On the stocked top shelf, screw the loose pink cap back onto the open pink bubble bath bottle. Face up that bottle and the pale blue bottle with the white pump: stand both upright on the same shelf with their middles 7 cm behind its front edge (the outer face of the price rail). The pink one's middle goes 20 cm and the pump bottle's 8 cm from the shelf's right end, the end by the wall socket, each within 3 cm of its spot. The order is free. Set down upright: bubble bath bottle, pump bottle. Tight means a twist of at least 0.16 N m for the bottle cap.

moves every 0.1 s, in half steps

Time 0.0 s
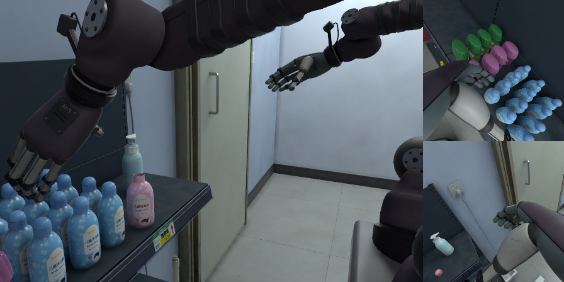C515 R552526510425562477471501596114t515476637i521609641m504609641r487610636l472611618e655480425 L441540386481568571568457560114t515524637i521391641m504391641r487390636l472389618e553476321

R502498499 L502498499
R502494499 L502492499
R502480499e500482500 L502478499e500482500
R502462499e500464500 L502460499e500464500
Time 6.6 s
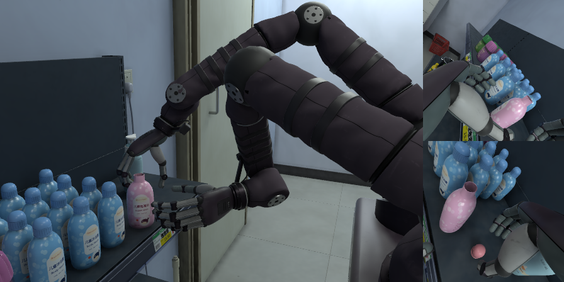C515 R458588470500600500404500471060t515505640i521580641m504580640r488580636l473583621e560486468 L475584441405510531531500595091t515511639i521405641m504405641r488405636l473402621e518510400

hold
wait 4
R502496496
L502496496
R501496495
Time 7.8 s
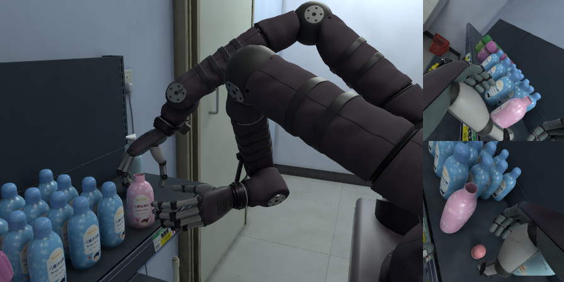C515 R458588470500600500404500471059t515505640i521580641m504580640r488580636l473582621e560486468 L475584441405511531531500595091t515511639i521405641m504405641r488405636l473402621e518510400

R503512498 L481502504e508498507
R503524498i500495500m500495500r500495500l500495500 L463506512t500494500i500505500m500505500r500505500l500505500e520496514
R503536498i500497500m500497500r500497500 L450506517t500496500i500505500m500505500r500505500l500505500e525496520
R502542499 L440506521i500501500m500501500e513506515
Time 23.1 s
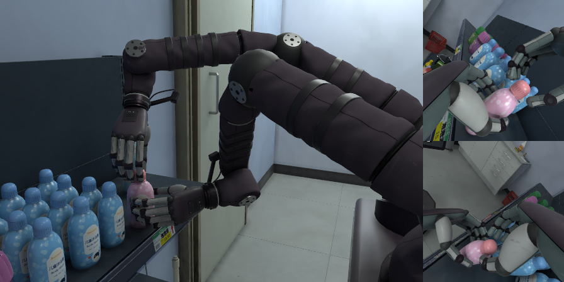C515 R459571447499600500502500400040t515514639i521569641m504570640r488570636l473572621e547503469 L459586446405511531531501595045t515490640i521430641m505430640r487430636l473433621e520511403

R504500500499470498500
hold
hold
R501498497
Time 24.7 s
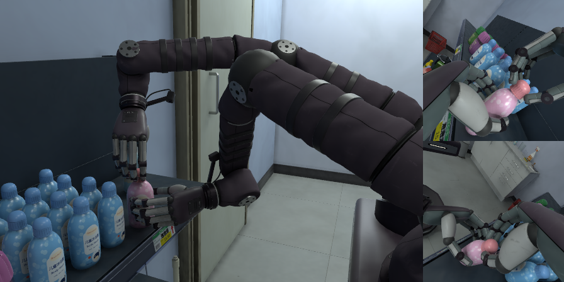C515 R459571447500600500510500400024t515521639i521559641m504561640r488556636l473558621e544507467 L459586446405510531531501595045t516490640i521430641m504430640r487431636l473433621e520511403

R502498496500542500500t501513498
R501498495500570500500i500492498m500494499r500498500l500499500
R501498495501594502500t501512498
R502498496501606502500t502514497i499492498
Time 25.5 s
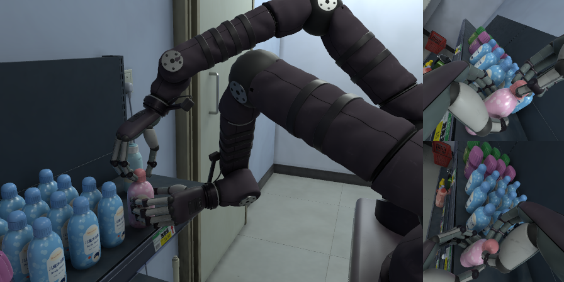C515 R459571446501600500417501445021t514523639i521558640m503560641r488554636l473557621e563480462 L459586446405510531531501595045t516490640i521430641m504430640r487430636l473433621e520512403

R500500496501590502500
R501500497501582502500
R501500497503574501500
R501498497503564501500
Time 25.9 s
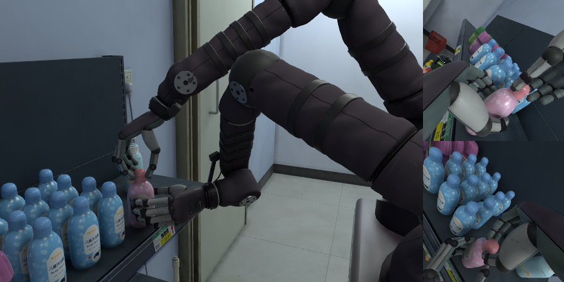C515 R458571446500600499400500500021t514524639i521558640m504561641r488554636l473557621e565472439 L459586446405510531531501595045t516490640i521430641m504430640r487430636l473433621e520512403

R501498497503540501500
hold
R502498499
Rt503512498i499492498m500494498
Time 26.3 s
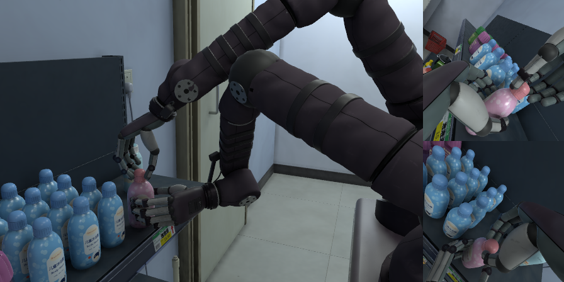C515 R458571446499600499401499513021t515523639i521558640m504561641r488554636l473557621e564472428 L459586446405510531531501595045t516490640i521430641m504430640r487430636l473433621e520512403

R503498498502500499500t503514497i499491497m500493498
Rt503516496
Rt502512497i499492497m500494498
Rt500503499i500498499m500498499
Rt500498500i500501500m500501500r500501500l500501500
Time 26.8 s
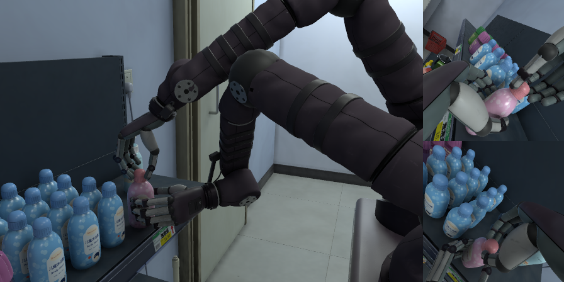C515 R458571446499600500401499512022t515523639i521559641m504561641r488554636l473557621e564472427 L459586446406510531531500595045t516490640i521430641m504430640r487430636l473433621e520511403

Rt500496500i500503500m500504500r500504500l500504500
Rt500495500i500506500m500505500r500507500l500507500
R502498499t500493500i500510499m500509499r500510500l500514500
Ri500509499m500506499r500511500
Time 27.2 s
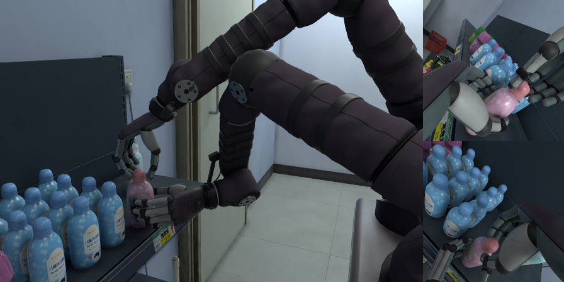C515 R458571446500600500401500513034t515517639i521566641m504567641r488561636l473565621e564472427 L459586446405510531531500595045t516490640i521430641m504430640r487431636l473433621e520512403

Rt500497500i500504500m500502500r500508500
R502498499500496500500i500499500r500505500
R503500498500476500500
R503500498500454500500i500499500
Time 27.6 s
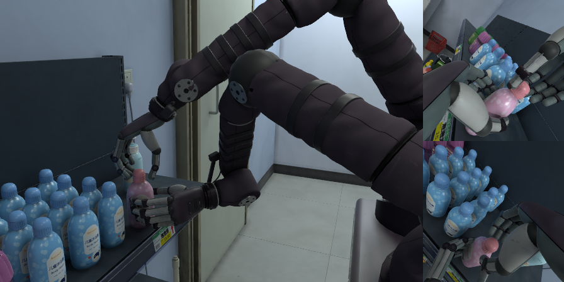C515 R458571445500600500400500508040t515514639i521569640m504570641r488570636l473572621e564472430 L459586446405510531531500595045t516490640i521430641m504430640r487431636l473433621e520512403

R503498501500432500500e505512636
R503494501500418500500e500528643
R503492501498408501500
R503492501498400501500
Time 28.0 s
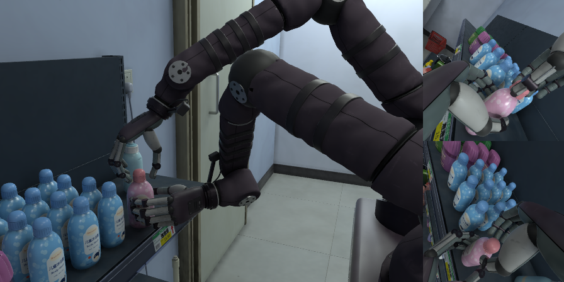C515 R459572445501600501405501468040t515514639i521569640m504569641r488570636l473572621e564476454 L459586446405511531531501595045t516490640i521430641m504430640r487431636l473433621e520511403

R502494503497396502500
R502494503497392502500e453588578
R502496503496390500500
R503498501497390499500
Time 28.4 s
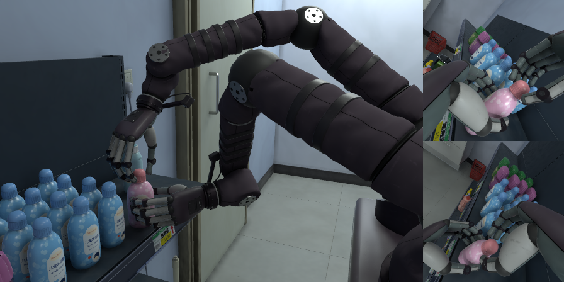C515 R459571446500600501452501412040t515514639i521569640m504569641r488570636l473572621e557490469 L459586446405511531531501595045t516490640i521430641m504430640r487430636l473433621e520511403

R503500501497400499500
R503500501499416498500 Lt499481497r500503500
R503500501499444498500
R503500498499470498500
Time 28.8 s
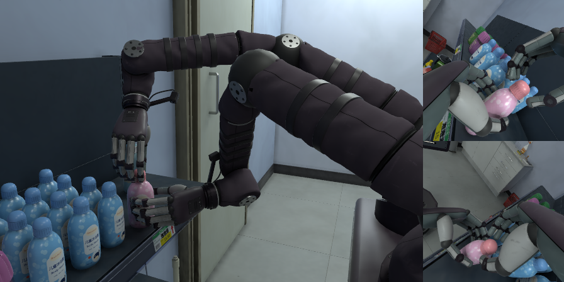C515 R459571447499600500500500400040t515514639i521569640m504569641r488570636l473572621e545505468 L459586446405511531531501595045t516490640i521430641m504430640r487430636l473433621e520511403

hold
hold
hold
Rt500501500i500499500m500498500r500499500l500499500
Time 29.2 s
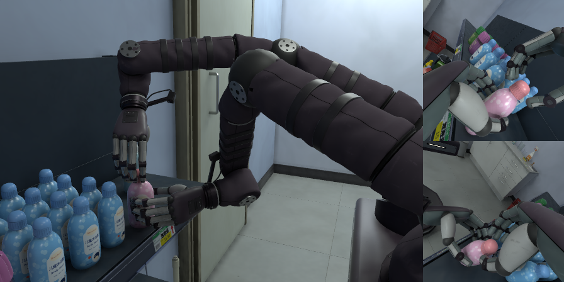C515 R459571447500600499509499400040t515514639i521569640m504569641r488570636l473572621e544506467 L459586446405511531531500595045t515490640i521430641m504430640r487430636l473433621e520511403

Rt500505500i500496500m500495500r500495500l500495500
Ri500496500m500495500
Rt500505500i500496500m500495500r500495500l500495500
Rt500504500i500496500m500495500r500495500l500494500
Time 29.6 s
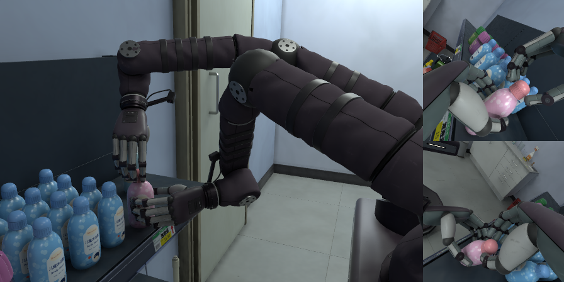C515 R459571447500600499508499400031t515519639i521565640m504564641r488565636l473567621e544506467 L459586446405511531531500595045t515490640i521430641m504430640r487430636l473433621e520511403

Rt500504500i500496500m500494500r500495500l500494500
Rt500499500i500496500m500494500r500495500l500494500
Ri500496500m500500499r500495500l500494500
Ri500496500r500495500l500494500
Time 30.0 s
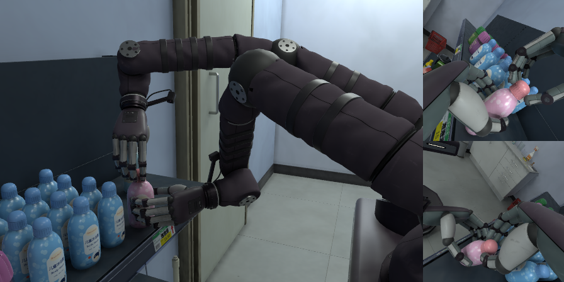C515 R459571447500600499508499400027t515518640i521560640m503560641r488558636l473559621e544506467 L459586446405511531531500595045t515490640i521430641m504430640r487430636l473433621e520511403

Ri500495500r500495500l500494500
Rt500507499i500498499m501497499r500498500l500500499
R502498499500516500500t501515497i499494497m501495499
R501498497500538500500l500503500
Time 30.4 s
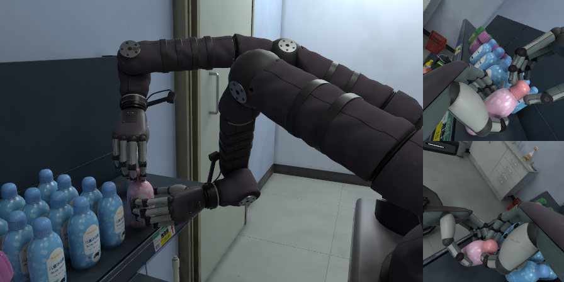C515 R459571447500600499506499400024t515520639i521559640m504561640r488554636l473556620e544506467 L459586446405511531531500595045t515490640i521430641m504430640r487430636l473433621e520511403

R502498496500568500500t501514497i499493497m500495498
R501498495501592502500t502516497i499491497m500493498
R504498495500608500500t502518496i499490497
R502498496500614500500t502521495i499489496m500492497
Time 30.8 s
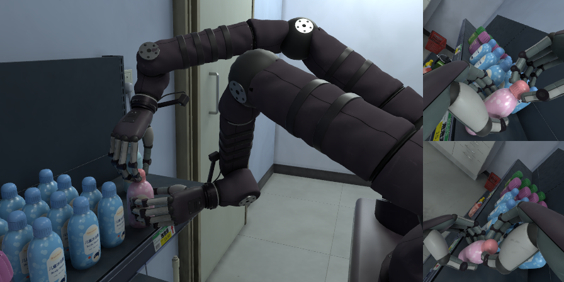C515 R459571446500600500456500410023t515522639i521559640m504560641r488555636l473557621e555492470 L459586446405510531531500595045t515490640i521430641m504430640r487430636l473433621e520511403

R501498495500610500500t502524494i499487495m500491497
R501500495501604502500t503526492i499486494m501490496 Lt500481497r501504499
R501500495501596502500m501490496
R500498496501584502500
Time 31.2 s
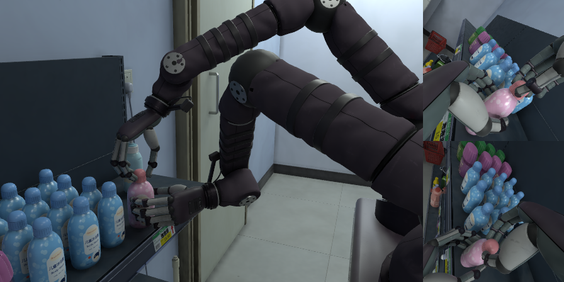C515 R459571446501600499410500457021t514523639i521558640m504561641r488555636l473557621e564477457 L459586446406510531531500595045t515490640i521430641m504430640r488430636l473433621e520511403

R501498497501568502500t504524493
R502496499503542501500
R502496499
Rt509524493m500487495
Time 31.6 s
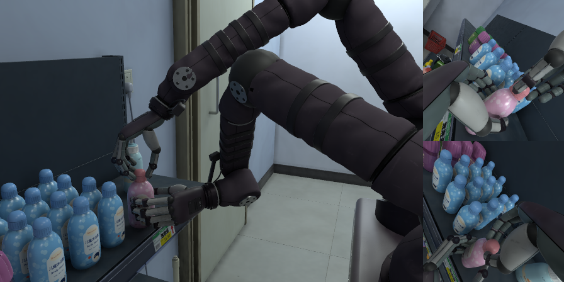C515 R459571446500600499401500486021t511524639i521557640m504562641r488555636l473557621e565473443 L459586446406510531532500595045t515490640i521430641m504430640r488430636l473433621e520511403

hold
hold
R502498499500512500500
R502498499500524500500
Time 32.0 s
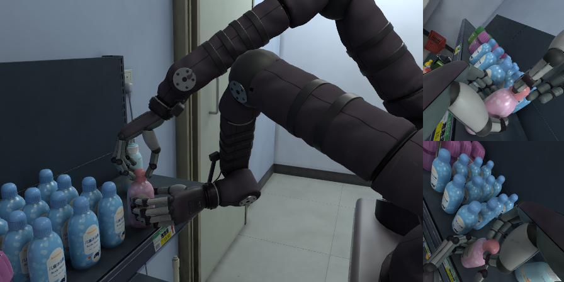C515 R459571446500600499401500488020t512524639i521557640m504562641r488555636l473557621e565472442 L459586446406510531532501595045t515490640i521430641m504430640r488430636l473433621e520511403

R501498497502532499500
R502498496502532499500t509524493
R502498499502522499500 Lt502481497r500504499
hold
